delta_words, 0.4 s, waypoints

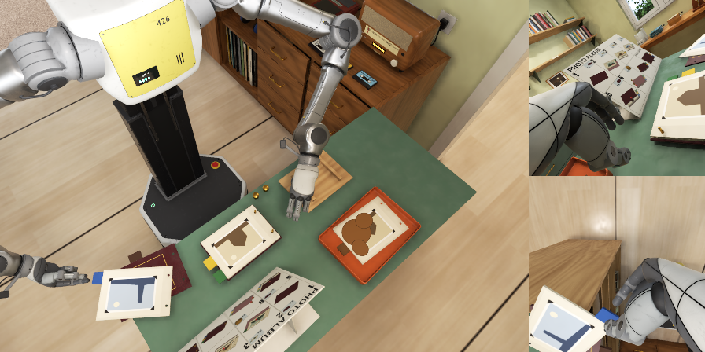R -535 1086 251, 97 24 4, -24 97 -1, 13, tips 15 30 134, 17 71 135, 7 48 80, -11 43 71. L 105 989 442, -7 94 -34, 18 35 92, 36, tips 14 -24 134, 26 -76 135, 7 -77 135, -11 -44 71. Base. Camera 1108, 1 87 49, 100 -1 0

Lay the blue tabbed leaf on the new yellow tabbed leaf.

R right 27 down 15 away 5 tipright 4 close 5t500504499i500496499m500499500r500501500 L right 0 open 1t500500500i500500500m500500500r500500500 B500500500
